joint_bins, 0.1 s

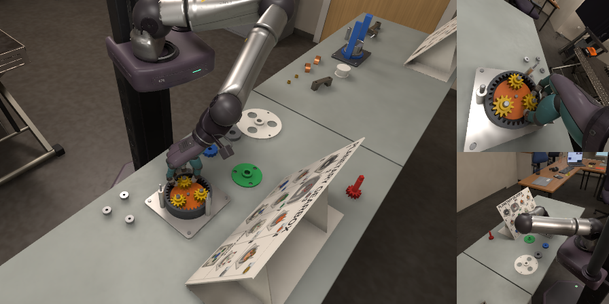R joints -53 80 -70 113 52 48 69, 429 -109 826, 2 0 -100, -28 -96 -1, 21, tips 16 21 124, 16 69 124, 7 45 63, -10 43 56, -22 42 51. Torso joints 690. Base. Camera 941 -363 1518, -56 43 -71, 56 83 7

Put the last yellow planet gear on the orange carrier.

127 125 124 129 124 131 127 60 128 128 128 128 128 128 128 128 128 128 128 128 128 128 128 128 128 128 128
